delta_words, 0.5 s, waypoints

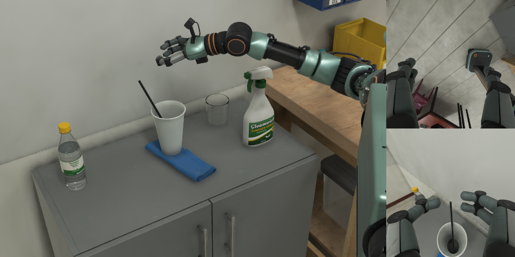R -115 635 1286, -93 29 24, 25 0 97, 34, tips 0 -26 130, 12 24 130, -12 25 130. L -145 519 151, 0 100 0, 26 0 97, 126, tips 0 75 145, 12 -74 147, -12 -74 147. Camera 979, -2 57 82, 100 3 0

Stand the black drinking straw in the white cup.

done
